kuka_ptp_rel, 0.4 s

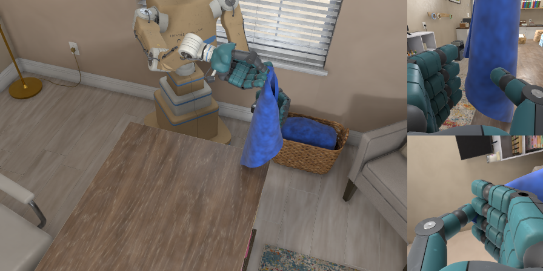R joints 90 28 50 62 -58 167, 876 -95 1324, 77 64 -11, -22 10 -97, 0, tips 0 -10 178, 43 5 183, 14 5 183, -14 5 183, -43 5 183. L joints 40 4 88 36 -33 65, 806 44 988, 88 -48 3, -48 -88 0, 51, tips 0 40 180, 43 -37 184, 14 -37 184, -14 -37 184, -43 -37 184. Torso joints 367. Camera 1728 -751 2145, -61 31 -73, 45 89 0

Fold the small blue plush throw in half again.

R: GRIP(0.1)
L: GRIP(51.7)
